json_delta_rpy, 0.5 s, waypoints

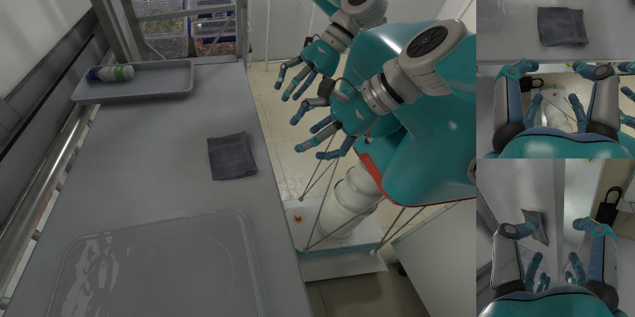R 348 -25 1018, 56 13 -82, -61 73 -30, 69, tips 0 -41 123, 42 0 124, 0 41 123, -41 0 123. L 352 114 1015, 54 -24 -81, 54 -64 55, 70, tips 0 42 123, 42 0 123, 0 -41 123, -41 0 123. Camera 523 410 1328, -6 -64 -77, -99 12 -2

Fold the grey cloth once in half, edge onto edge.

{"done": true}
